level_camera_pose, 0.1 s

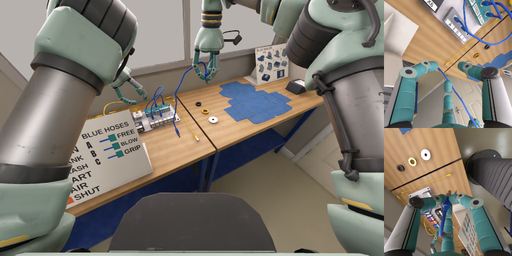R 55 214 477, -1 100 0, -44 0 -90, 7, tips 0 -12 144, 9 5 144, -10 6 144. L -231 310 485, 39 91 14, -15 -8 98, 45, tips 0 31 147, 27 -15 146, -26 -15 147. Base. Head 0 46. Camera 577, 0 72 69, 100 0 0
R514553369499600500456500410007t500500500i500500500m500500500 L442577371539591514485492598045t500500500i500500500m500500500 B500500500 E500500

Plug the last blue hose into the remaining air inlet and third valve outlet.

R514555369499600500456500410027t500527482i468482471m531482471 L442586371539591514485492598045
